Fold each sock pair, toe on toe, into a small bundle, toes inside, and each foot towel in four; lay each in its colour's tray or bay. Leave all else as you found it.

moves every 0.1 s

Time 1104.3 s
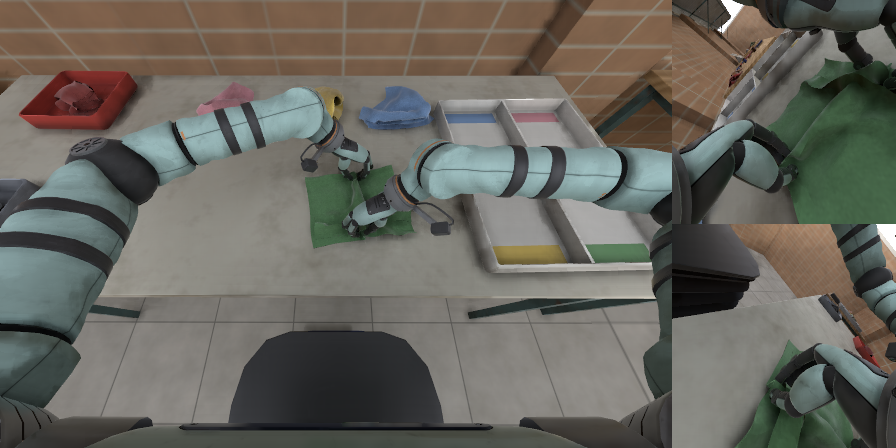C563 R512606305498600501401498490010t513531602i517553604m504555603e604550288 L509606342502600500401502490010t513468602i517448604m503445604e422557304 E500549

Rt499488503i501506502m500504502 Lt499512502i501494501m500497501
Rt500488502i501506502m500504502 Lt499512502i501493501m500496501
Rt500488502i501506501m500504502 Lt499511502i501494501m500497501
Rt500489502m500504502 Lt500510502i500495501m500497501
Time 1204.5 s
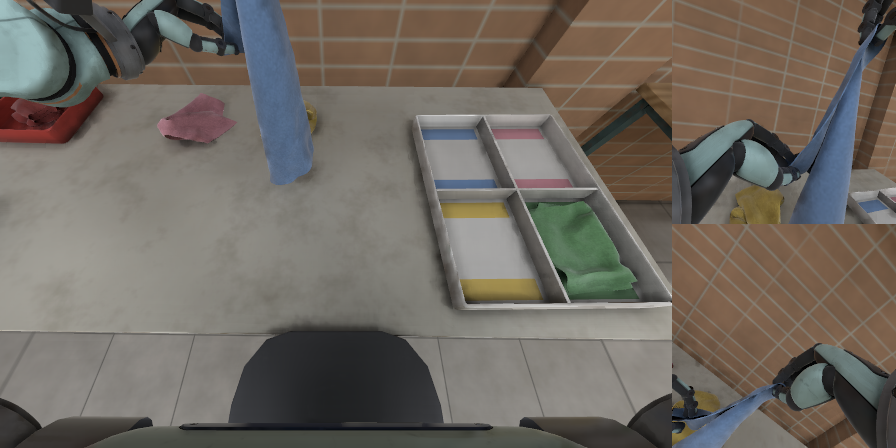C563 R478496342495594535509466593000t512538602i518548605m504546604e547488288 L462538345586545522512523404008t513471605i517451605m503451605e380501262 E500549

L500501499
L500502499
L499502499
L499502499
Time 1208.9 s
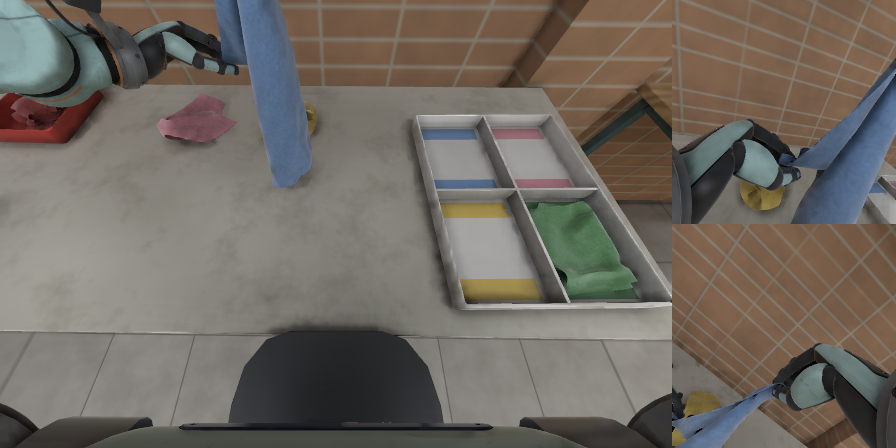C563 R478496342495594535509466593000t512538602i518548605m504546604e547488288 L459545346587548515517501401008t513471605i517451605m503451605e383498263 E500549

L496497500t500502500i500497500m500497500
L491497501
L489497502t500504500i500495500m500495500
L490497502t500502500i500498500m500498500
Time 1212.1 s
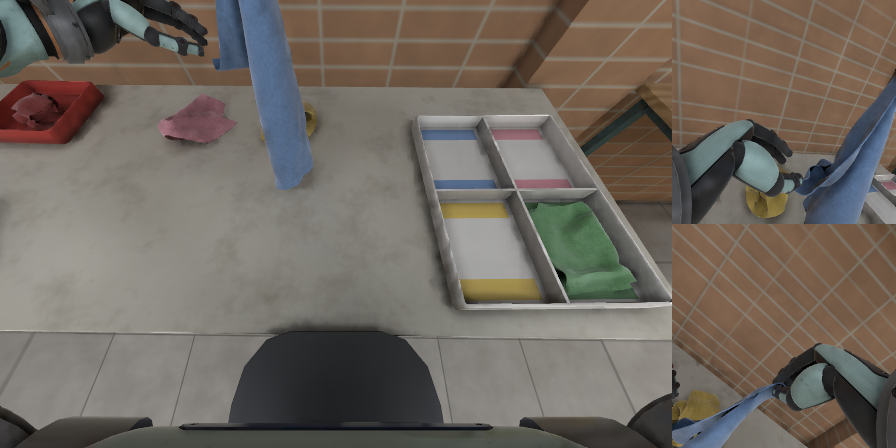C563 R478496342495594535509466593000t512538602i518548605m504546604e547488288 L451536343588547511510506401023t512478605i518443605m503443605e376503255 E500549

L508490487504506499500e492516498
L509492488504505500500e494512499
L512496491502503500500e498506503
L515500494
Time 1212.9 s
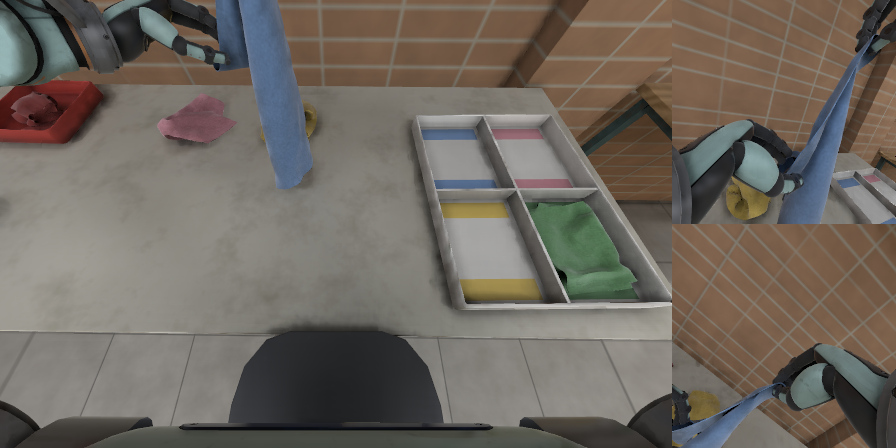C563 R478496342495594535509466593000t512538602i518548605m504546604e547488288 L462537339589546508504509401024t512479605i518442605m503442605e377503258 E500549

L510501498
L504499498
hold
Lt501498500i500502500m500503500
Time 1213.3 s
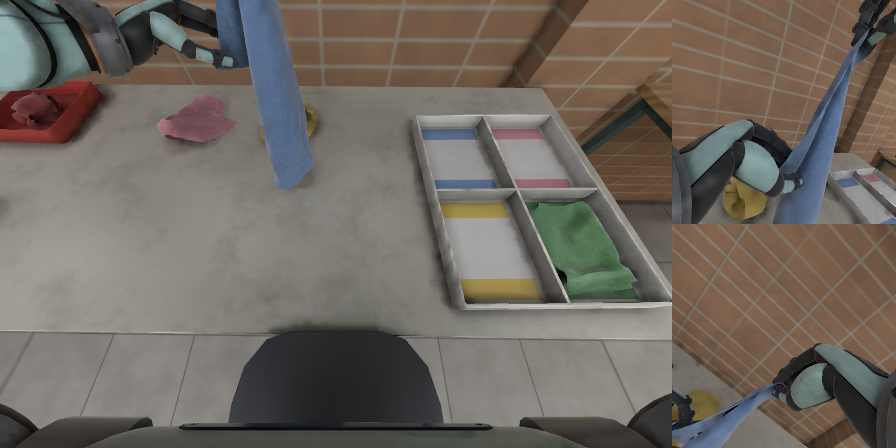C563 R478496342495594535509466593000t512538602i518548605m504546604e547488288 L463537339589546508504509401024t512479605i518442605m503442605e379500259 E500549

Lt501496499i500501500m500501499
Lt501494499i500503500m500502500
Lt500499500i500499500
Lt500497500i500502500m500502500
Lt500501500m500502500
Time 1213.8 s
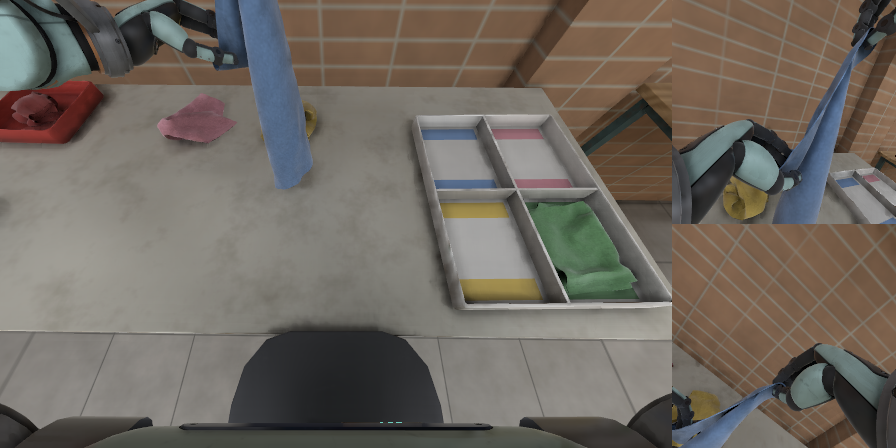C563 R478496342495594535509466593000t512538602i518548605m504546604e547488288 L463537339588546508504509401017t513474604i518444605m503445605e379500259 E500549

Lt499500500i500501500m500501500
Lt500496499i500503499m500502499
Lt500501500i500501500m501500500
Lt500498500i500502500m500501500
Lt500498500m500501500
Li500502500
Lt500501500i500499500m499500500
Lt500498500i500502500m500501500
Lt500501501i500501501
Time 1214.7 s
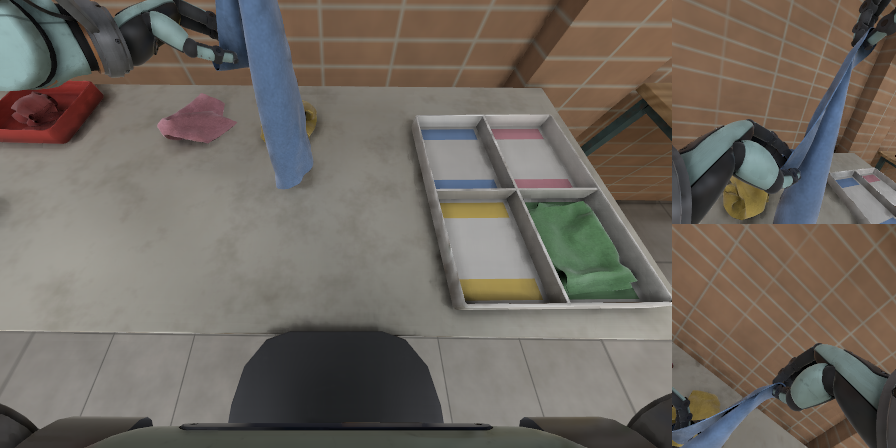C563 R478496342495594535509466593000t512538602i518548605m504546604e547488288 L463537339588546508504509401012t513472604i518447605m503447605e379500259 E500549

Li500499500m501500500
Lt500496499i500503499m500502500
Lt499500500i500501500m500501500
Lt500496499i500504500
Lt500497499i500503500
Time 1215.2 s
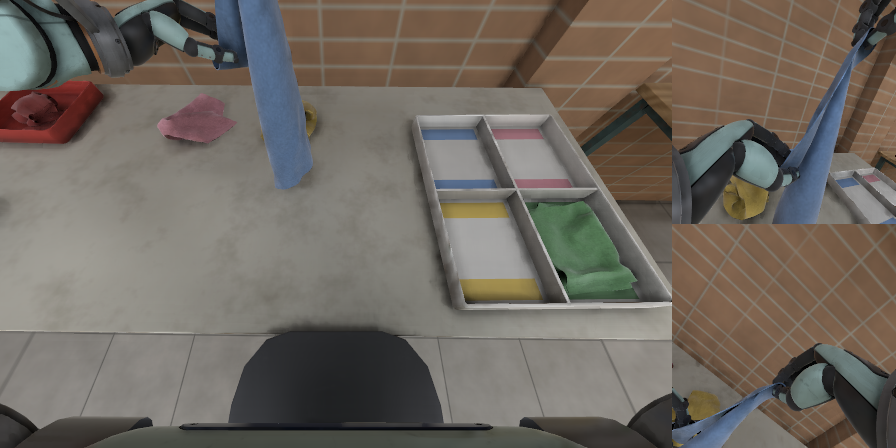C563 R478496342495594535509466593000t512538602i518548605m504546604e547488288 L463537339588546508504509401008t513470604i518450605m504449605e379500259 E500549

Lt500501500i501500500
L500500498t500497499i500502499m500502499
L498502499t500502501i500499500m500502500
L498503499t501500500i500501500m500500501
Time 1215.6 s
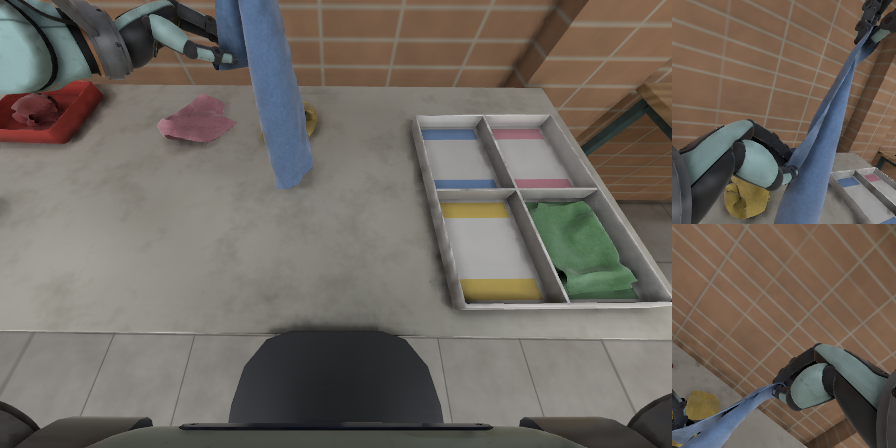C563 R478496342495594535509466593000t512538602i518548605m504546604e547488288 L462539339588546508504510401006t513469604i518452605m504450605e379502259 E500549

L499503498t500498499i500502499m500500501
L500503498t500497499i500503499m500500499
L500503498t500502501i500499501m500501500
L500503498
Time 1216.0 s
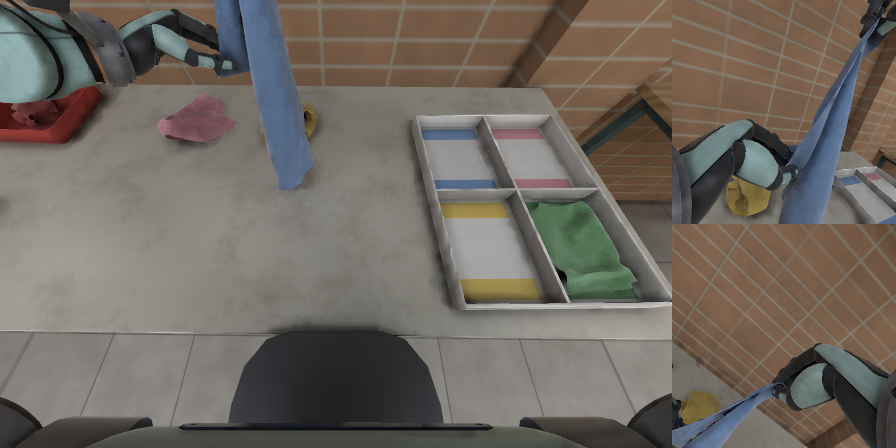C563 R478496342495594535509466593000t512538602i518548605m504546604e547488288 L461541339589546508504509401005t513469604i518452605m504450605e378503259 E500549

L499504498t500503501
L499503499i500499500
L499503500
L500503500
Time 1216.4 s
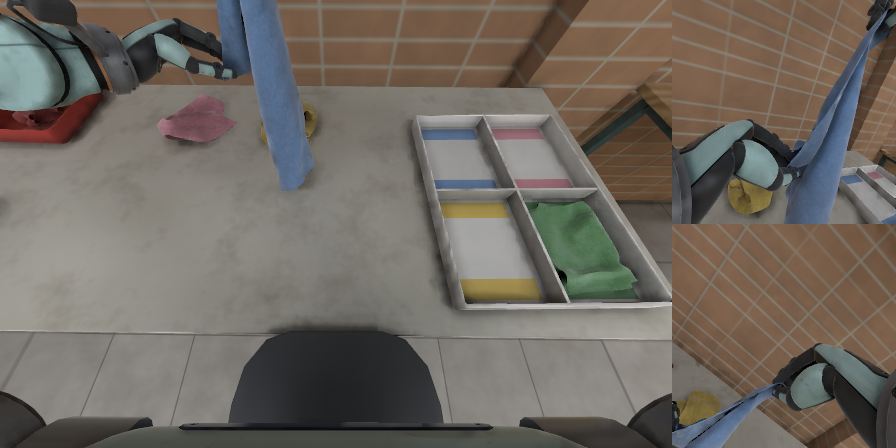C563 R478496342495594535509466593000t512538602i518548605m504546604e547488288 L460543340589546508504509401007t513471604i518451605m504451605e377506259 E500549

L500503499
L500503499
L500503499
hold
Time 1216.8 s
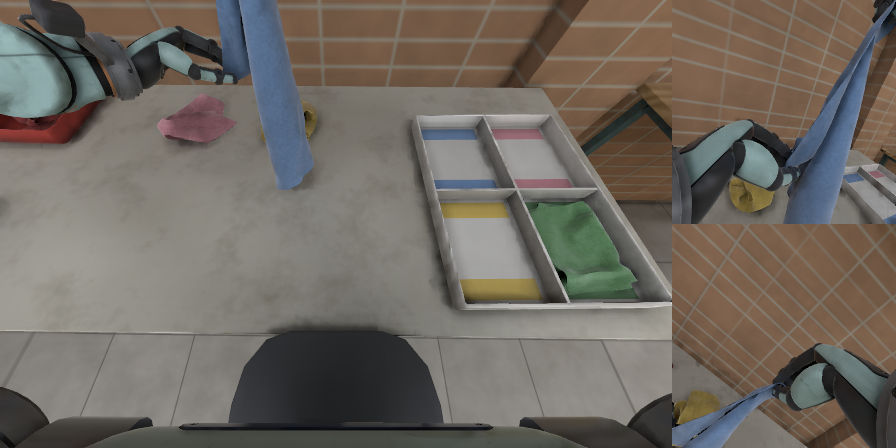C563 R478496342495594535509466593000t512538602i518548605m504546604e547488288 L460545340588546508504510401007t513471604i518451605m504451605e376507260 E500549

L501499498
hold
hold
hold
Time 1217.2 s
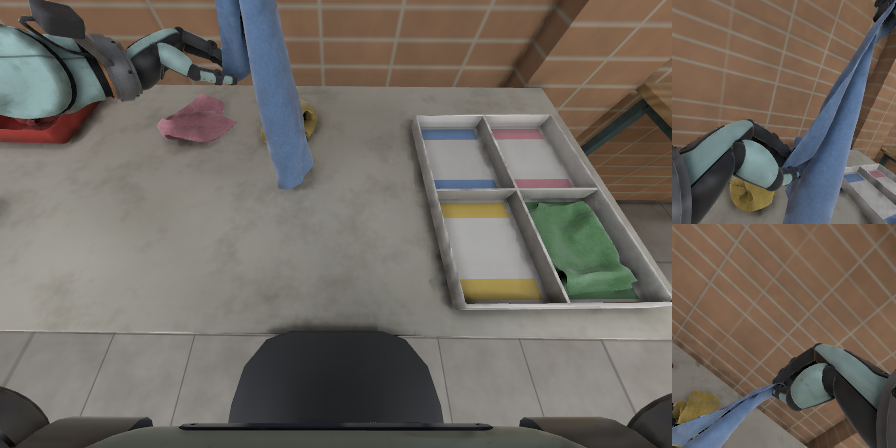C563 R478496342495594535509466593000t512538602i518548605m504546604e547488288 L460545340588546508504510401007t513471604i518451605m504451605e376508260 E500549

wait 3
Li500501500m500501500
Lt500495499i500503499m500502499
Lt500498500i500502500m500502500
Lt500497499i500502499m500501499
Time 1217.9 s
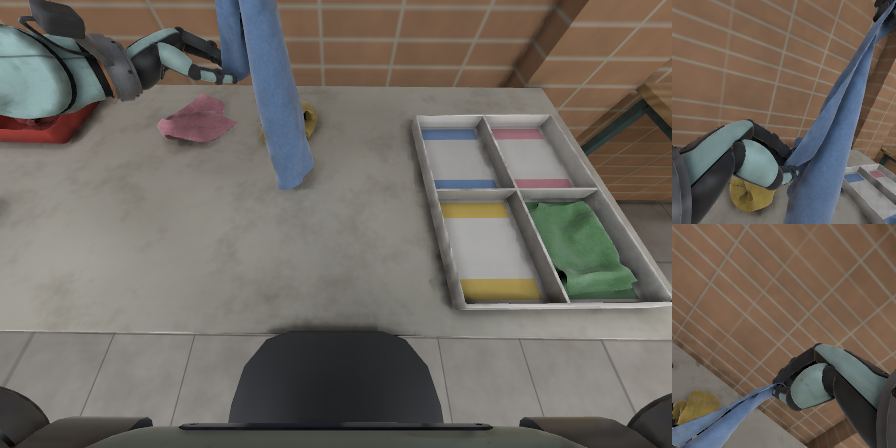C563 R478496342495594535509466593000t512538602i518548605m504546604e547488288 L460545340588546508504509401003t513468604i518453605m504452605e376508260 E500549

Lt501492497i499505498m500503499
Lt501485494i499510496m500505498
Lt502485494i499510496m500505498
hold
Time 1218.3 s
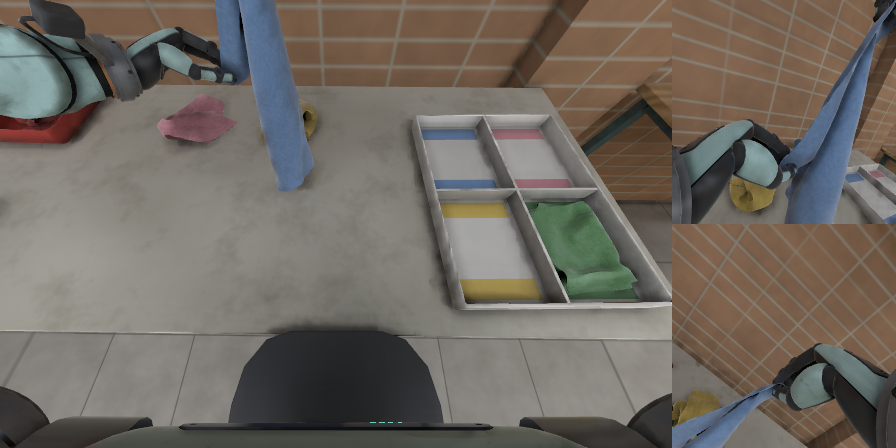C563 R478496342495594535509466593000t512538602i518548605m504546604e547488288 L460545340588546508504509401000t513466603i517454604m504455604e376508260 E500549

Lt502486494
Lm500504498
hold
hold
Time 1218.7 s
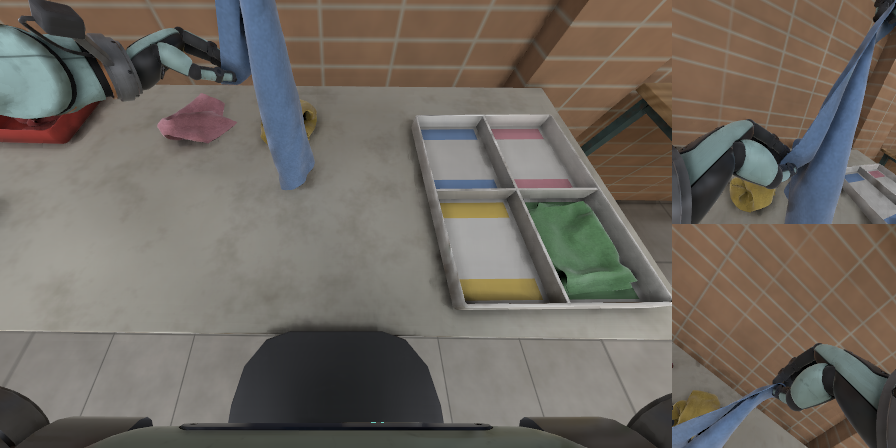C563 R478496342495594535509466593000t512538602i518548605m504546604e547488288 L460545340588546508504509401000t512465603i517454605m503455604e376508260 E500549

hold
hold
hold
hold
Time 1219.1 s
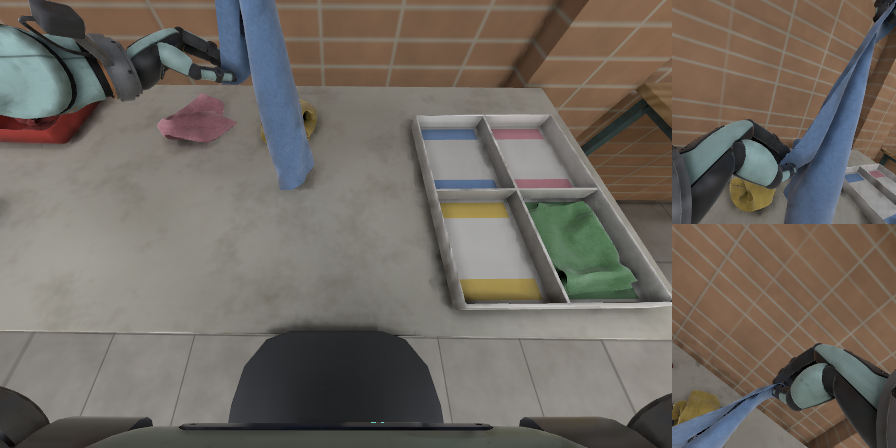C563 R478496342495594535509466593000t512538602i518548605m504546604e547488288 L460545340588546508504509401000t512465603i517453605m503455604e376508260 E500549

hold
hold
hold
hold
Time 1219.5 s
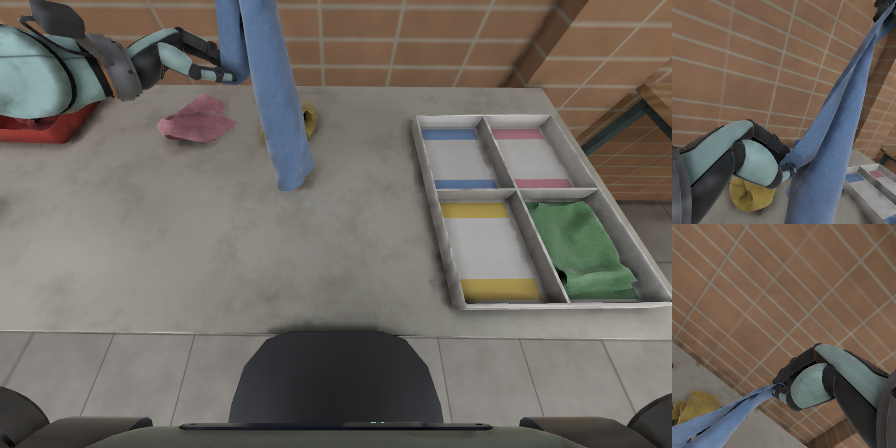C563 R478496342495594535509466593000t512538602i518548605m504546604e547488288 L460545340588546508504509401000t512465603i517453605m503455604e376508260 E500549

R510500498499498502500 L504492497501501504500
R519501498498496503500 L505485497502501507500
R524501499498496504500 L505483498502501509500
R523501498498496505500 L504484498501501510500
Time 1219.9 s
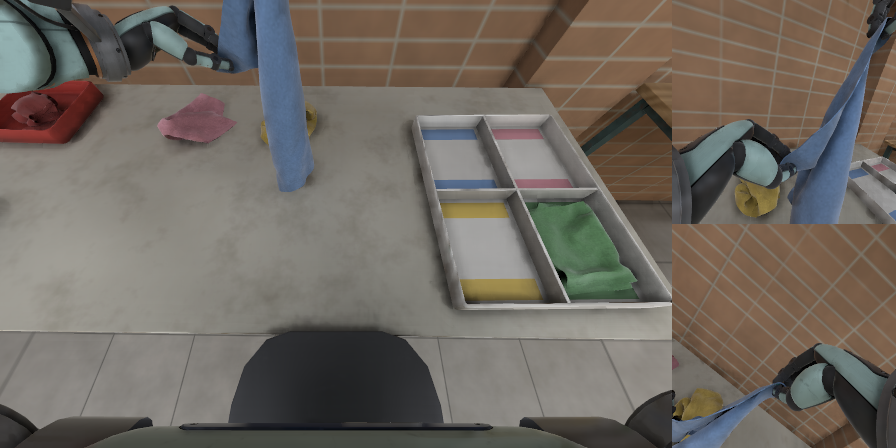C563 R484497342489594533506468594000t512538602i518548605m504546604e556490289 L460541340584553508502512401000t512465603i517454605m503455604e379501259 E500549

R520501497498496504500 L504485497501501509500
R519500497497496504500 L504485496502502509500i500511496e508487498
R520500497497496504500 L504485497502502509500e507490499
R520501497498496504500 L504485498501501509500e508490500
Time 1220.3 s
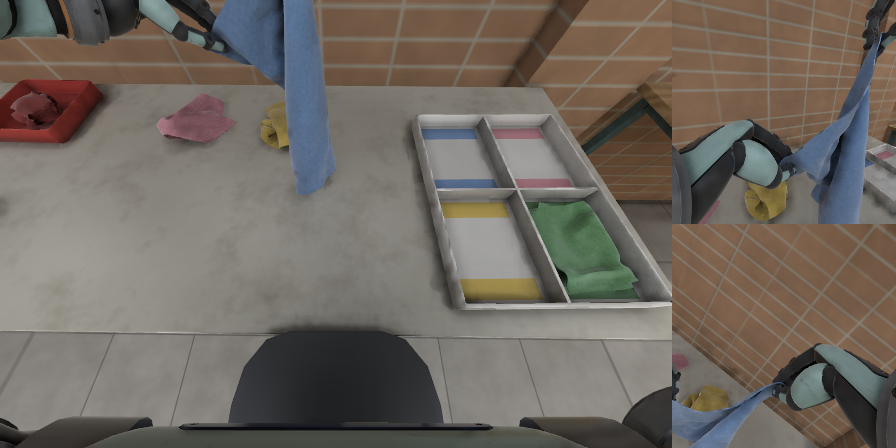C563 R493498340480594529502471596000t512538602i518548605m504546604e568493290 L461534339575566507497514401000t512464602i519455605m503455604e383493257 E500549

R520501497498496504500 L505484498501501509500e508490501
R520502497497495504500 L506484498502501509500e507491501
R519502498497495504500 L506485497502501509500
R519502498498496504500 L506485496502501508500
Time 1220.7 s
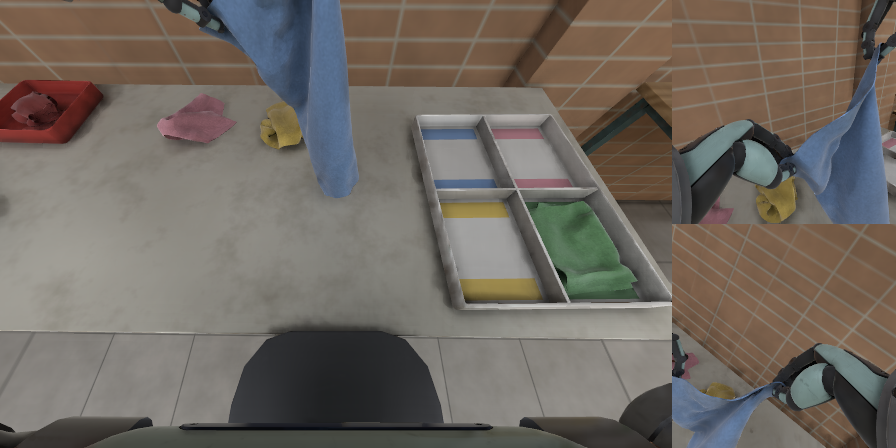C563 R501500340472593524496474597000t512538602i518548605m504546604e578497290 L463529339566575508493516402000t512464602i519455605m503455604e386489256 E500549

R518502498498496504500 L507483497501502508500e507494503
R517503498497496504500 L508481497501502509500e506496505
R518503498497496504500 L508483497502501509500e506496506
R519501498498496504500 L507484497502501509500e506496506
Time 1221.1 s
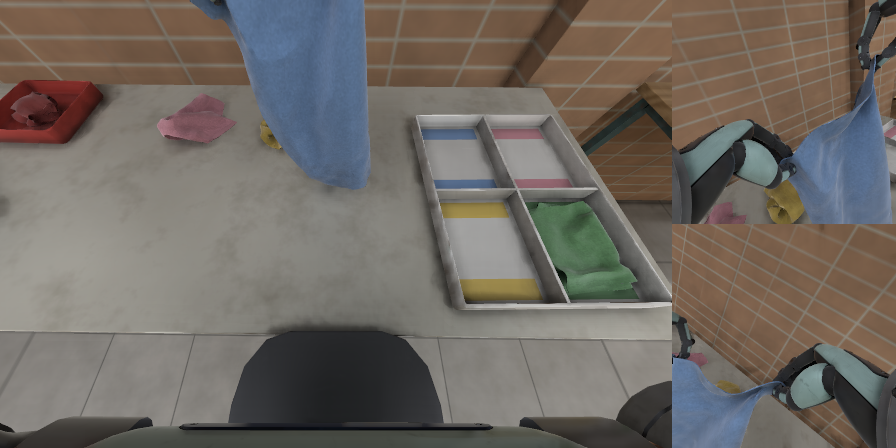C563 R509501339465592519492477597000t512538602i518548605m504546604e587503289 L465522338555583508489517402000t512464602i519455605m503455604e388487256 E500549

R518502497498496504500 L507484498502501509500e507496507
R517503497498496504500 L508483498501501508500e508496508
R515503498498495504500 L509483498501502508500e510496509
R513503498497495504500 L510483498502502509500t503487495e511495510
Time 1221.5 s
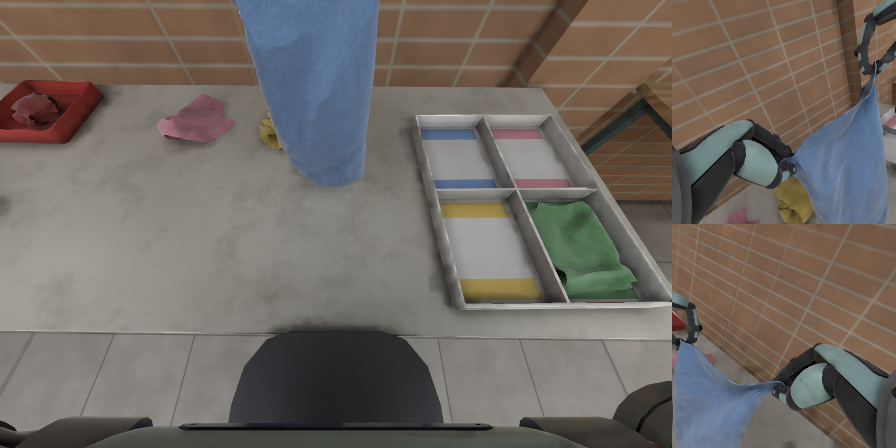C563 R515503338458590513486479597000t512538602i518548605m504546604e595508287 L468515338544589509484517403000t512464602i519455604m503455604e391484259 E500549

R512505497497496504500 L511483499502501509500e512494510
R513505497498496504500 L511483498502501508500e513494510
R513505497498496504500 L511484497502502508500t503487494m501505498e513496510
R512503498498496503500 L510484497502501508500e513496509
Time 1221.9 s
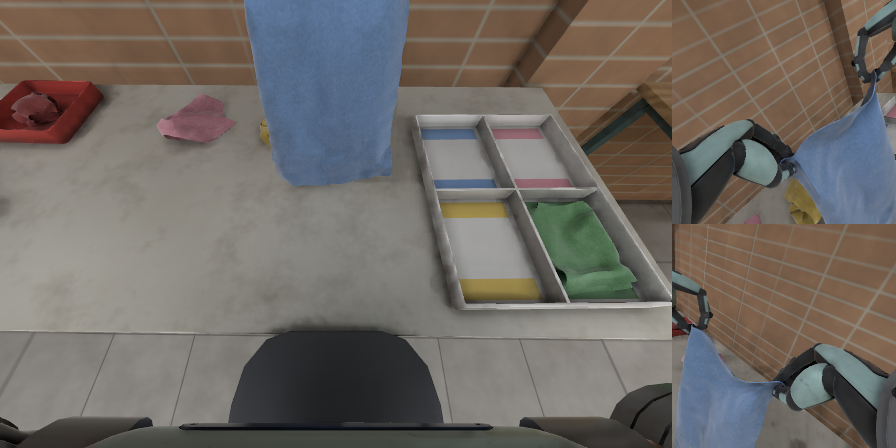C563 R520506337452588508482482597000t512538602i518548605m504546604e601513285 L473509337532594511480518404000t512464603i519455605m503455604e396482262 E500549

R507501499498497502500 L505489498501500505500e508497507
R502499499499499501500
R499499498 L499499498
hold
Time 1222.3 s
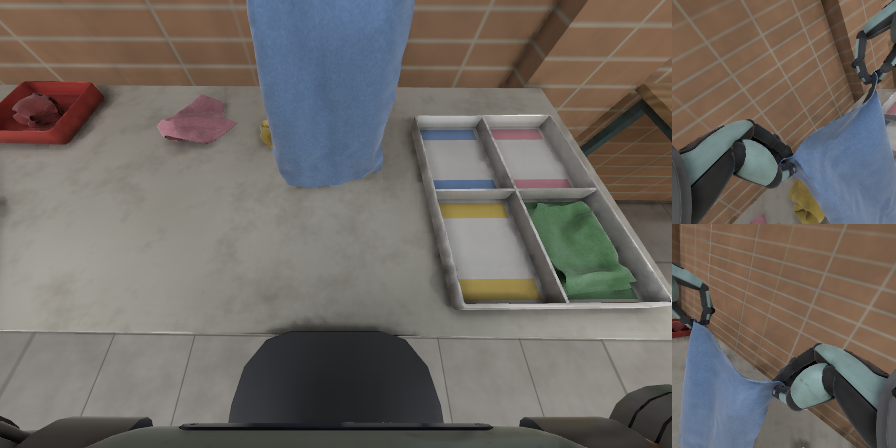C563 R522507337451587506480483596000t512538602i518548605m504546604e603515284 L473507337529595511480518404000t512464602i519455605m504455604e398481264 E500549

hold
hold
hold
hold
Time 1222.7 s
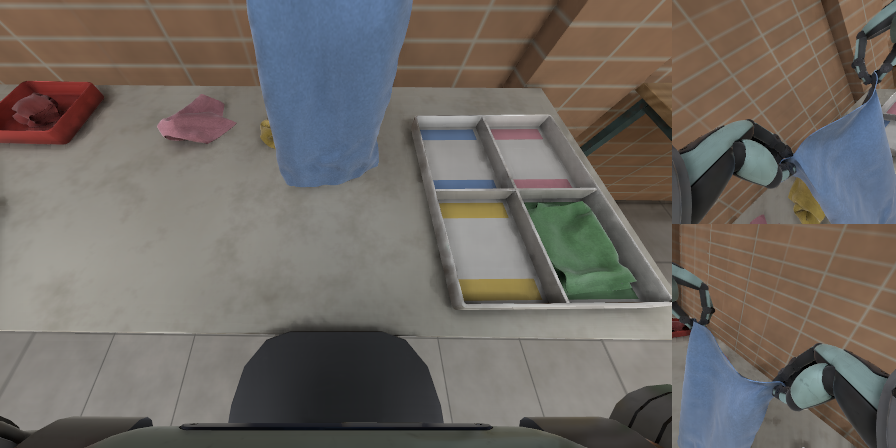C563 R522507337451587506480483597000t512538602i518548605m504546604e603514284 L473507337529595511480518404000t512464602i519455605m504455604e398481263 E500549

hold
hold
hold
hold
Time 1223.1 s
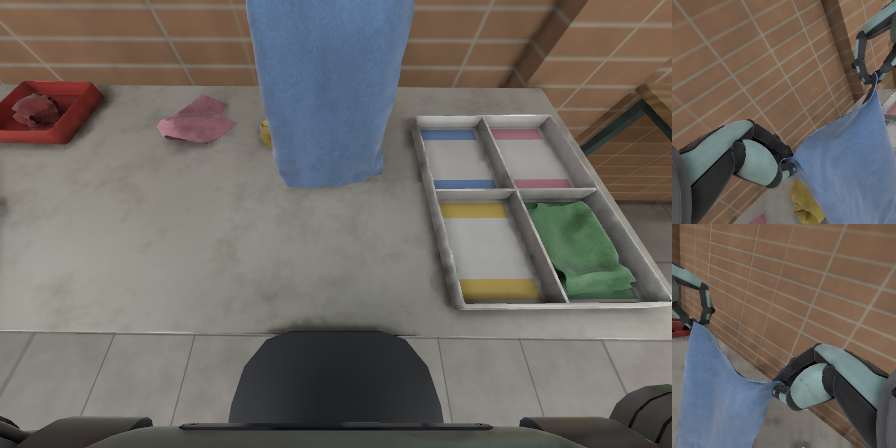C563 R522507337451587506480483596000t512538602i518548605m504546604e603514284 L473507337529595511480518404000t512464602i519455605m504455604e398481263 E500549

hold
hold
hold
hold
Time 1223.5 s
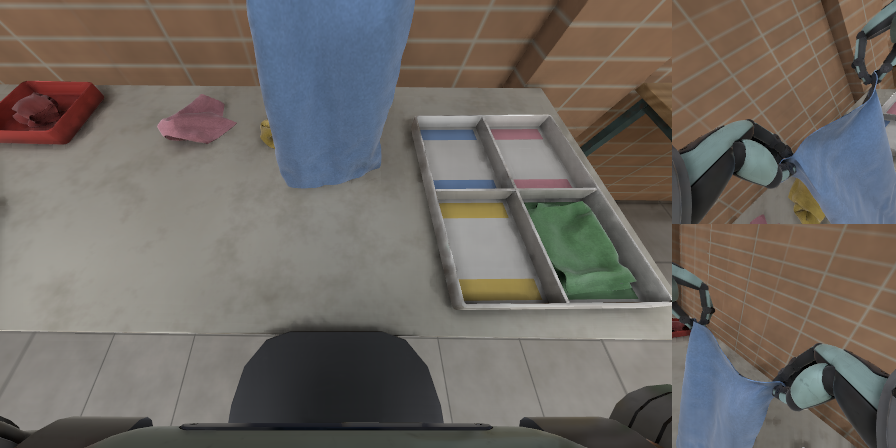C563 R522507337451587506480483596000t512538602i518548605m504546604e603514284 L473507337529595511480518404000t512464602i519455605m504455604e398481263 E500549

hold
hold
hold
hold
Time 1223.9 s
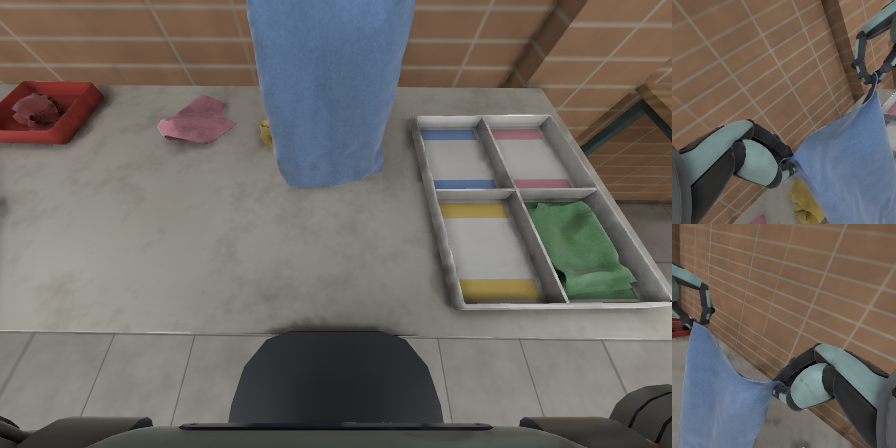C563 R522507337451587506480483596000t512538602i518548605m504546604e603514284 L473507337529595511480518404000t512464602i519455605m504455604e398481263 E500549

hold
hold
hold
hold
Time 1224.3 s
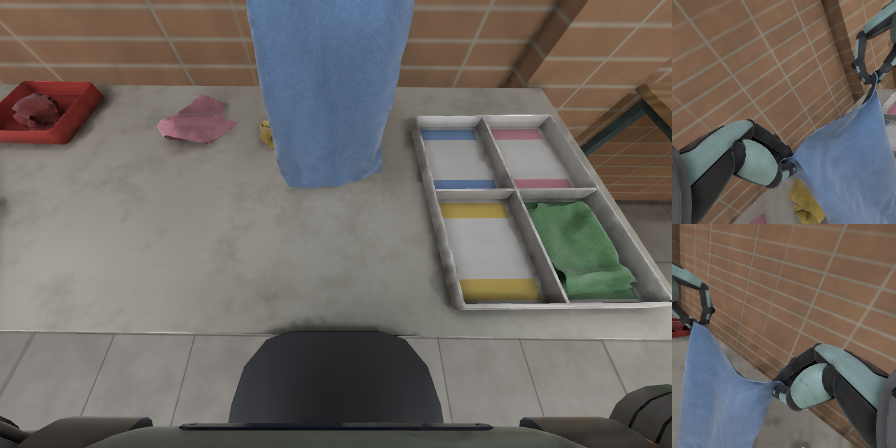C563 R522507337451587506480483596000t512538602i518548605m504546604e603514284 L473507337529595511480518404000t512464602i519455605m504455604e398481263 E500549

hold
hold
hold
hold
